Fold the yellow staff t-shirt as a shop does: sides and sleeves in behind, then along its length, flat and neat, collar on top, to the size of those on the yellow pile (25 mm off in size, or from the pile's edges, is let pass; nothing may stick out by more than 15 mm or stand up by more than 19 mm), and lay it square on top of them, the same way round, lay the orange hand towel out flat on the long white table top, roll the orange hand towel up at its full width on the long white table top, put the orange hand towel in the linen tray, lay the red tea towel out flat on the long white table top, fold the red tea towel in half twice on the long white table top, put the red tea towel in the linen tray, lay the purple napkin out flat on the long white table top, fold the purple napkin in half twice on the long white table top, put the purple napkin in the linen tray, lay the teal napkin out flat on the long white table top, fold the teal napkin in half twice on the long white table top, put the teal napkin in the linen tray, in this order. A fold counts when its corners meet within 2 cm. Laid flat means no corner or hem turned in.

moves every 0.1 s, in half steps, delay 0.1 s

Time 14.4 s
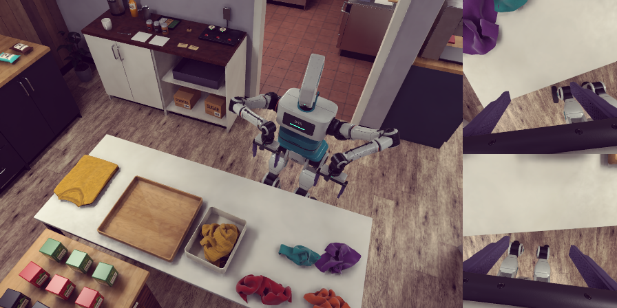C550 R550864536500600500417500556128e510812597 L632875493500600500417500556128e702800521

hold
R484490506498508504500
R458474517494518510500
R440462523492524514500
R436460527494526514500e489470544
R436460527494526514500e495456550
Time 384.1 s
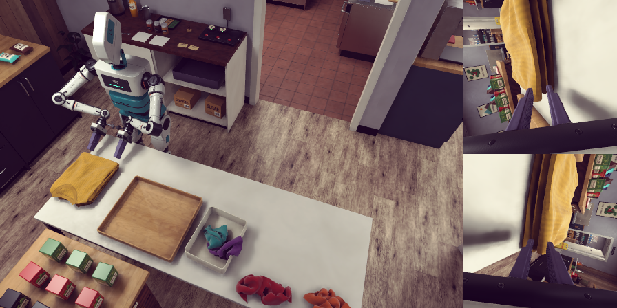C550 R260916603470545416485410458028e212857666 L311915587470544416516590541028e383859595

R504468512518500494500 L506470512518500494507
R504470514520500494503 L504470514518500494500
R506470514518500494500 L504470514518500494500
R506472512516500494500 L504472512518498494500e502468488
R504484508510500496495 L502484508e496474490
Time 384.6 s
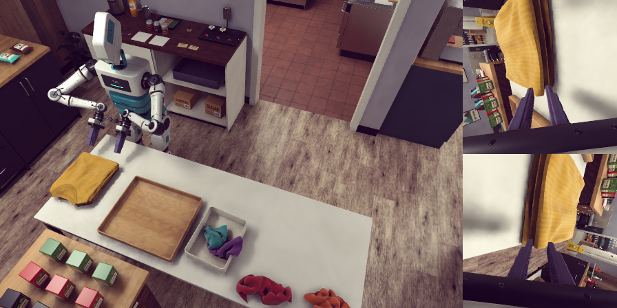C550 R262907606474560424480420444031e208849666 L312907590473560425521580556025e386852593

R502496502504500500500
L500500500500500500500
R500500498500500500504
R500500500500500500514
hold
hold
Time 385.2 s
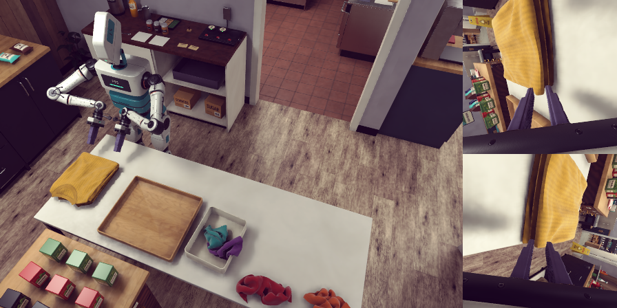C550 R262907607474561426480421442025e208848666 L312906591473561425521579557025e386851592

hold
R500500500500500500493
L500502500
hold
L502502500
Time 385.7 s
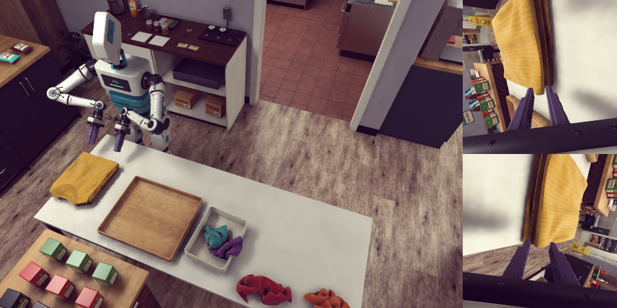C550 R262907607474561426480421442037e208848666 L312907591473561425521579557025e386851592

hold
L500500500
hold
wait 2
R498482502508500496503 L504482500510500496504
R496464504518500494506 L506464502518500494507
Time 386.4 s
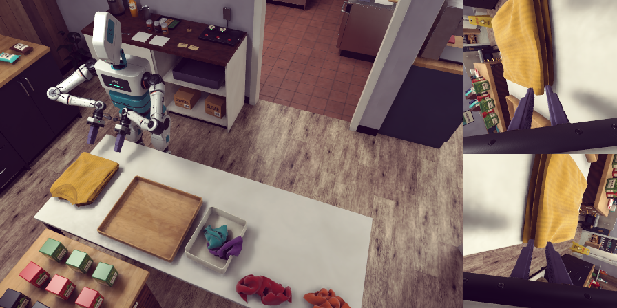C550 R262907607474562426480422441026e207846666 L312906591474562426521579558025e387849592

R496456508522500492500 L508458504522500494500
R496458508522500492510 L510458502522500492510
R498458506522500494500 L508458504522500492500
R498458506522500494503 L506458504522500492503
R496458508522500492500e490454506 L506456504522500492500
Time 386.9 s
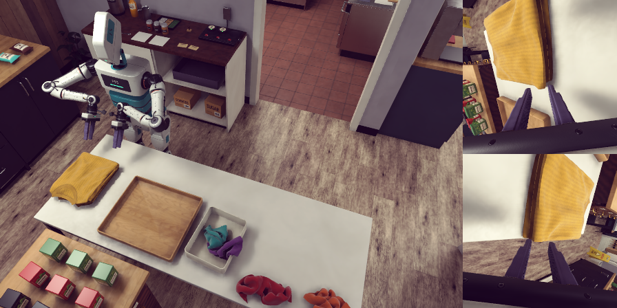C550 R261895609479577440475437427039e203835668 L315894592478577440526563573038e392839590

R496460508522500492500e490454506 L506456502522500492500
R498462506524500492500 L504460502522500492500e506464496
R500464504526500492500 L502464502524498492500
R500464502526500492500 L502466502526498492500
R500466504526500492500 L502468504526500492500
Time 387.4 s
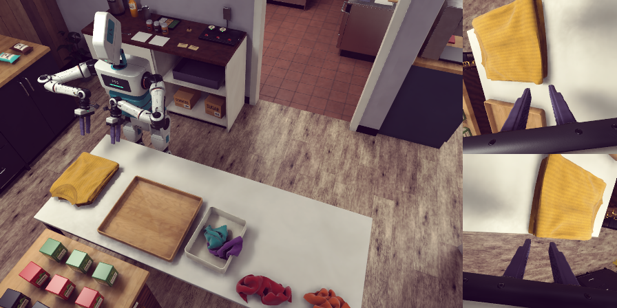C550 R261884610486590459470457415039e202824668 L316883592485590459530544585038e393831589

R502464504526502492500 L502464502526500492500
R502464502526500492500 L500464504526500492500e492464496
R500464502526500492500 L500464504526500492500
R500466504524500492500 L500464502524500492500e488466498
R502478502514500494500 L500478502514500494500
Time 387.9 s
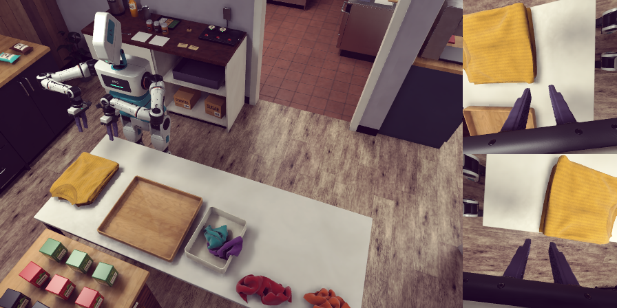C550 R261874611494598482467482407039e205818665 L316873593493598483533519592038e391822588

L500494502504500498500
hold
hold
R482510476492502500494 L497512468494500504495
R463522453486504500489 L495524436488500510489
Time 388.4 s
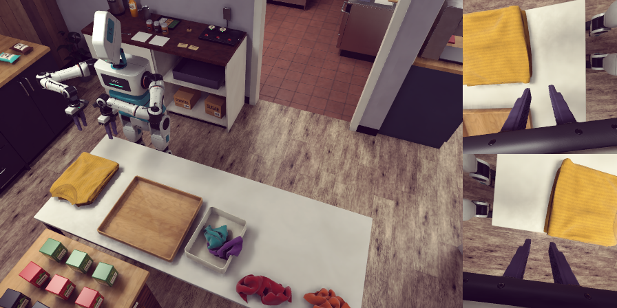C550 R261872611496599486467485407039e204818665 L316871593494599486534515593038e391822588

R455528445484504500500 L493528426486498512500
R455526445482504500488 L491526428486498512484
R455524445482504500500 L491526430486500512500
R455524445482502500495 L493526428486500512494
R457526445482502500500 L493526428486500512500
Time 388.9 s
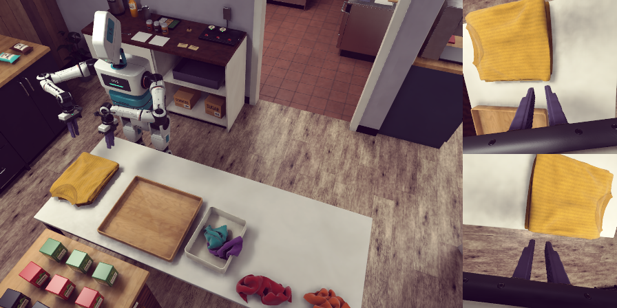C550 R249879596495596471464471411017e201824670 L314879573484595474530530591016e398828590

R457524447480504500494 L493524430486500512495
R457524447480504500500 L491522430486498512500
R457526447482504500497 L491522428486498512497
R459526445482504498500 L493524428486500512500
R459526445482504498495 L495526428486500512494
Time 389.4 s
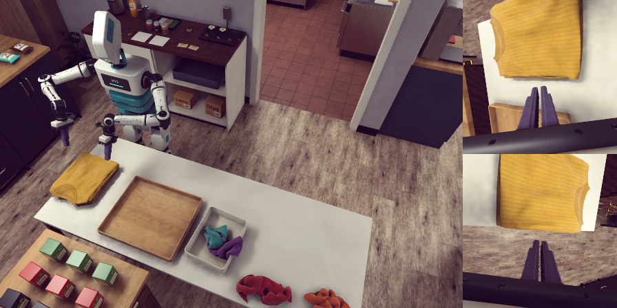C550 R237886581494589455461457419005e200830673 L311885553474589463526543586006e402834591

R457526447482502500500 L493524430486498512500
R459526447482502500500 L491524432486498512500
R465528449482502496500 L489528438488500514500
R473528450482502492500 L487530446492500516500
R477528452484502492500 L485530448494498518500
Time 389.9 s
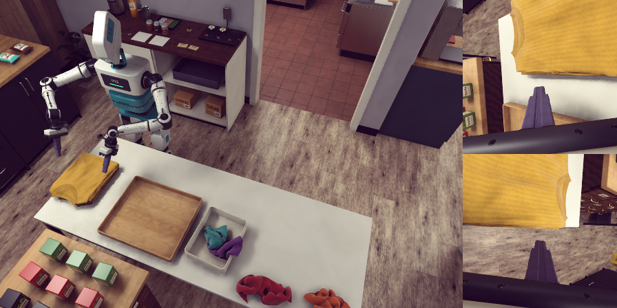C550 R226894566495581442458445428000e200837674 L309893535464581453519555581000e402840592

R477528452484502492500 L481528450494498518500
R477530452484502492500 L483528450492498518500
R475530452484502490500 L483530448492500518500
R477528452484500490500 L483532450494500516500
R477528452482500492500e510522488 L483530450494498516500
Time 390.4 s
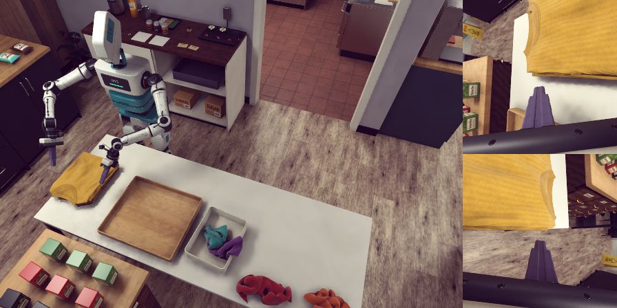C550 R219902553500572431452439437000e203844672 L305902521453572449509562578000e399847593

R475530454482502492500 L485528450494498518500e480524498
R477528452484502490500 L485530450494498518500e476518498
R477528452486502490500 L485526448494498518500
R477528456486502492500 L483530454494500516500
R487532466490500496500 L485530468496500510500
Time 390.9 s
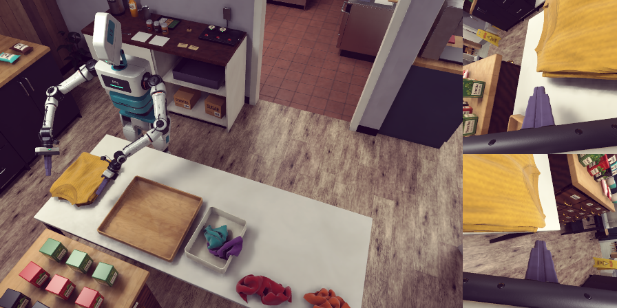C550 R213911540504561421447435446000e209851666 L301910507443561445498566575000e390853593

R500538478 L486532484
R504538484 L484532492
R506536484 L484532494
R516524484 L478522500
R526508486 L472508506
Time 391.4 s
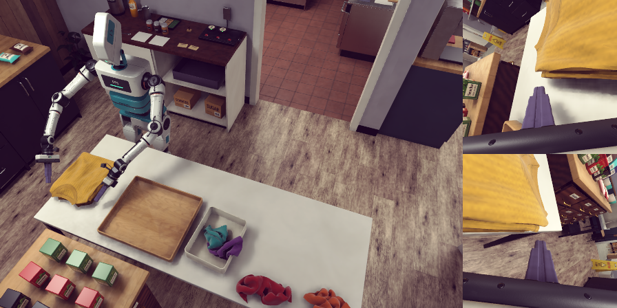C550 R213920534505559419446433448000e217857660 L296919503441558444496567574000e381858595

R524500490 L476500508
R516498494 L484500506
R512500496 L488502506
R512500496 L490500504
R514500496 L488498504
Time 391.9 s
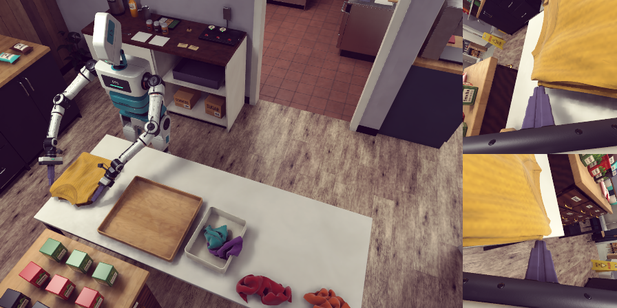C550 R218920532505559419446433448000e218857658 L291919505441558444496567574000e378858595

R512500496 L490500504
L494500502
hold
R500500500 L498500500
hold
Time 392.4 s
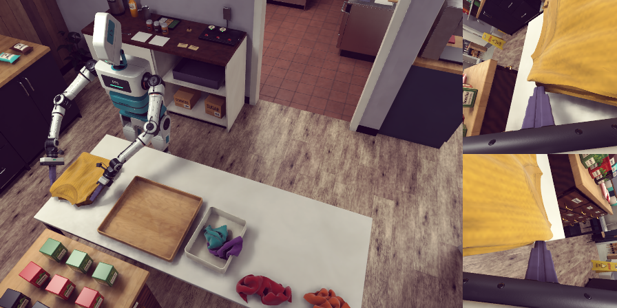C550 R220920531505559419446433448000e219857657 L290919505441558444496567574000e377858595

hold
hold
hold
R488498506 L514500498
R478498510 L526498494
R474498514 L530498492
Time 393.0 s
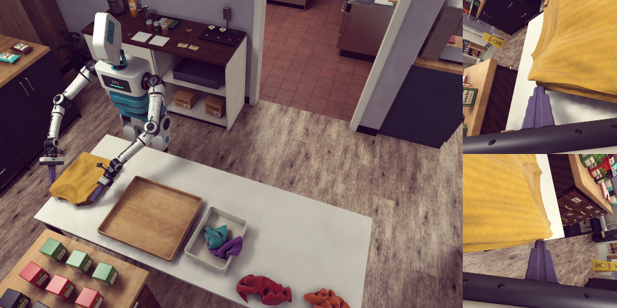C550 R217920532505558419446433448000e218857658 L292919505441558444496567574000e379858595

R474496514 L528496492
R478482518e472482520 L526484500
R488466524 L524468510
R492456528 L524460516e552478495
R499458532502500500514 L522462520500500498514e548476497
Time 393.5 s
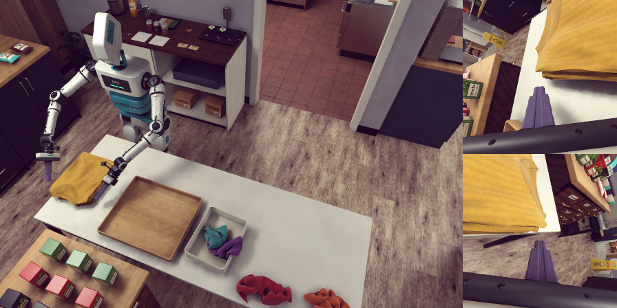C550 R213914538505558419446433449000e210852665 L299913506441558444496567574000e390855594

R511460538508500504507 L517462534504500492507
R525462546516498508509 L513462550506502484509
R529460550520498510500 L513462556508502478500
R529462552522500512507 L515462558508502478512
R529464552522500512500 L515464558508500478500
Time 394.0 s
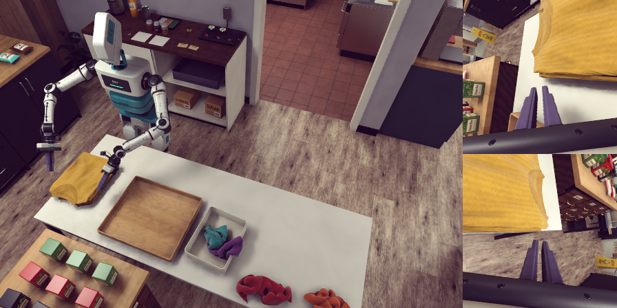C550 R218903551500569428451437439011e202843672 L304902518450569447506563577004e399847593

R531464549522498510504 L515464558510500476511
R531464551522498510500 L513462558510502476500
R531464553522498510504 L511462558510502478504
R531462553522498512500 L513462560510502478500
R533462551522498510503e502460488 L511462560510502478503
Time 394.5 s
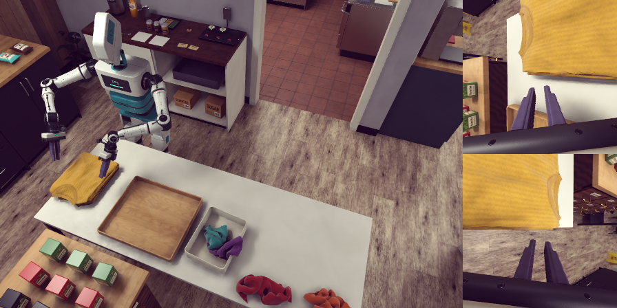C550 R226892565493581442458445428019e200835672 L308892534466581453519555581019e400839591

R537470549520496506500 L509468562512502482500
R539476549518496502503 L507476564514502486503
R541478549518496500500 L507478566514502490500
R539476549518496500500 L507476566514502490500e496474496
R539478549518496500500 L507480566514500490500
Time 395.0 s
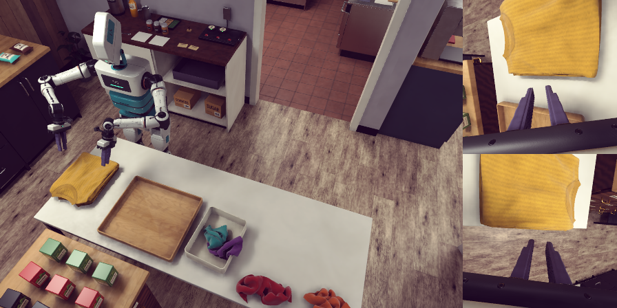C550 R237885579492590456461457418025e201828671 L311884551476589462526543586025e399832590

R541480549518496498505 L505480566514500490505
R541478549518496498500 L507478564514502490500
R537478549518496500503e508476490 L509478564514502488503
R537478549516496500500 L509478564514502488500
R537478549516496500503 L509478566514502490503
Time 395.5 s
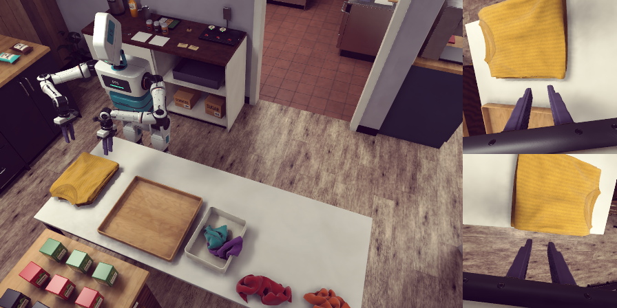C550 R247879593494595470464470411033e202823668 L313878569485595474531530590033e396827589

R539476549516496500500e504492492 L509476564514500490500e486476496
R539476549518496500500e512480484 L509478564514500490500
R537480549518498500500 L509478564514500490500
R533480545516498500500 L509478560512502490500
R520488530510498500500 L505486536
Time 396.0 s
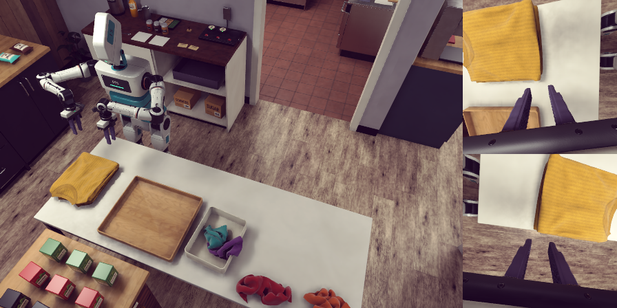C550 R257872606495599485467484407036e205818665 L316871586494599485533516593036e392822588

R506494510504500500505 L500496512504500498505
hold
R500500498
hold
R500502500500500498497
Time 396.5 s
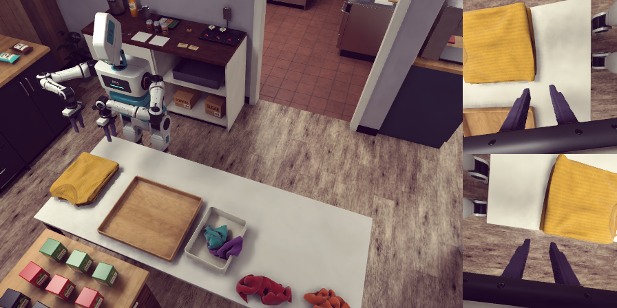C550 R258872607495599487467486407041e205818664 L316870588495599487534514593041e391822588

hold
R500500500
L500500500500500500503
hold
L502504496
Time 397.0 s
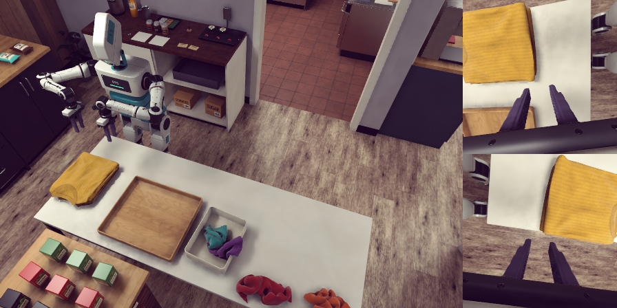C550 R258872607496599487467486407038e205818664 L316870588495599487534514593042e391822588

L504526480502500498500
L507552464504502498500
L509562456504502498500
L509562456504502498503
L507562456504502500500
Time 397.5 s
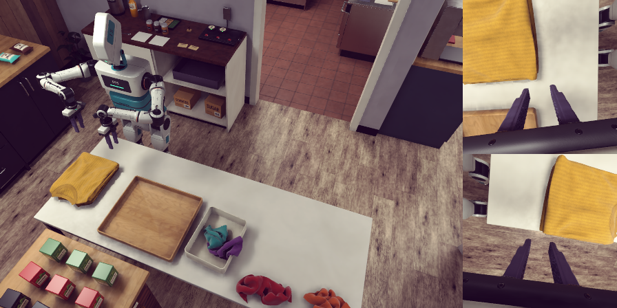C550 R258872607496599486467486407038e205818664 L317883579497599490535510593047e393829589

L507562454506502500503
L507562452506502498500
L507562456504502498500
L503558466
L498552474e494516502
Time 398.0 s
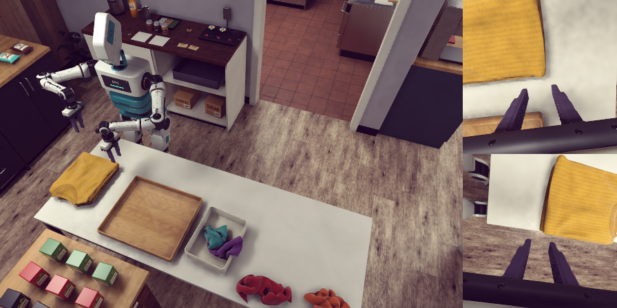C550 R258872607496599486467486407038e205818664 L319900567498600496537505593050e392836589

L496550478e492514502
L496550480
L496552480
L496550480
L494544488
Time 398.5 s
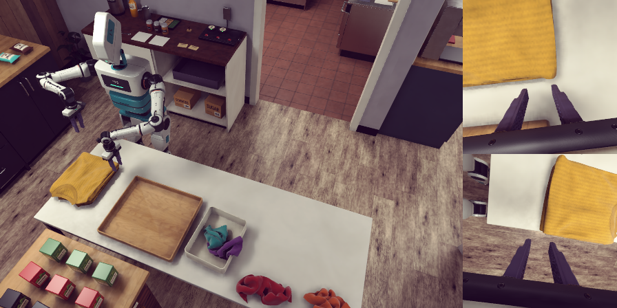C550 R258872607496599487467486407038e205817664 L318914561498600495537505593050e389842590

L492536498
L488520502
L484506504
L486498506
L490498504
